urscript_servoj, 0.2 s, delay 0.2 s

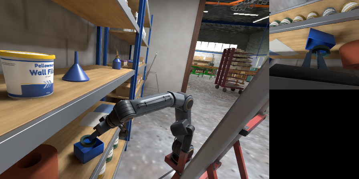R joints -89 13 82 -39 69 73, 386 638 93, 60 29 -75, -43 90 1, 20. Torso joints 15. Camera -210 855 533, 77 -59 -25, -59 -80 11
servoj([-1.5562, 0.2337, 1.4252, -0.6862, 1.2016, 1.2816])
rq_move(216)
set_torso([0.015])

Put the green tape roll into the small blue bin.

servoj([-1.4945, 0.2865, 1.3877, -0.5250, 1.2069, 1.1832])
rq_move(255)
